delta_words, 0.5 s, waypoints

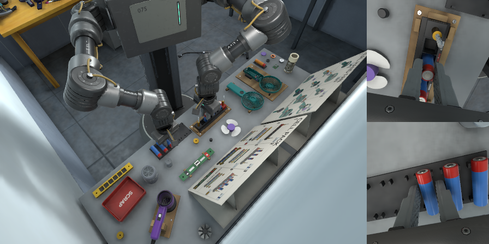R -124 906 456, 0 100 0, -73 0 -68, 24. L 48 857 558, -1 100 0, -68 0 73, 17. Base. Camera 924, -5 85 52, 100 6 0

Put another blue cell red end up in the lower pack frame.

R right 0 tipaway 0 close 24 L right 0 open 11 B500500499
